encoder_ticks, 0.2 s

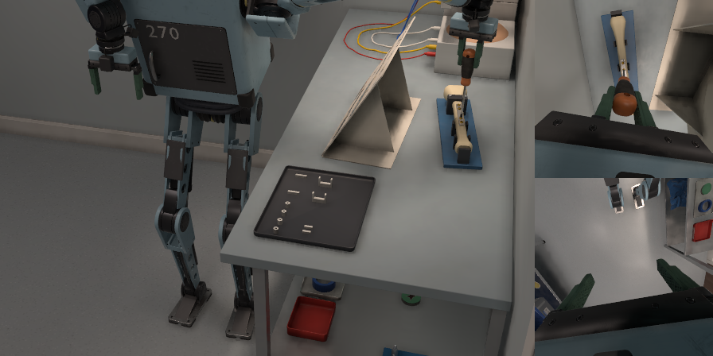R joints 168 -1 -147 139 -39 22 -113, 278 -111 203, 0 0 -100, 0 100 0, 110. L joints 148 54 74 87 65 72 -152, -58 748 235, 0 0 -100, -20 -98 0, 31. Torso joints 482. Base. Camera 1792 782 1060, -79 -26 -55, -29 96 -2
3963,2037,375,3625,1600,2298,768,110,3731,2665,2896,3037,2782,2870,318,31,482,0,0,2048

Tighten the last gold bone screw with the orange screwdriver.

3967,2038,376,3626,1601,2299,768,110,3738,2660,2891,3036,2773,2868,206,22,482,0,0,2048
